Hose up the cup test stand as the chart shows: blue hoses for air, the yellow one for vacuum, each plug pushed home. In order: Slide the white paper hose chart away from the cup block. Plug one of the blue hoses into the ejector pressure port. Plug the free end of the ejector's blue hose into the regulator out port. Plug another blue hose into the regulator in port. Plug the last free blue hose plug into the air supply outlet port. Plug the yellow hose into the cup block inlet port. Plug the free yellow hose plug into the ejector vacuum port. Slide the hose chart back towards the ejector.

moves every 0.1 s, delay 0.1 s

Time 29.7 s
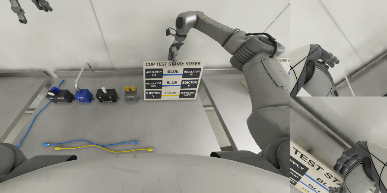C556 R546607392504583444495556583041t514521634i525578635m507578635r489579631e598553329 L405530358500600500502500400104t509510633i525388635m507387635r489387631e356534282

Rt500501500
R501494501502500500500
R501485505505500501500
R500480508505500501500
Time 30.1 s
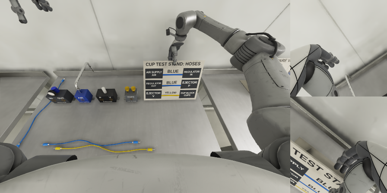C556 R546607393504583445495555583043t514521634i525580635m507580635r489581631e598552329 L405530358500600500502500400104t509510633i525388635m507387635r489387631e356534282

R501479508
R501478509
R500475509
R500475507
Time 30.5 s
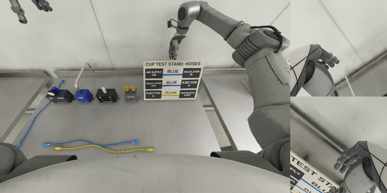C555 R546598397503586448494552585043t514521634i525580635m507580635r489581631e596548330 L405530358500600500502500400104t509510633i525388635m507387635r489387631e356534282

R501476505
R501482503
R501492500
R501498499
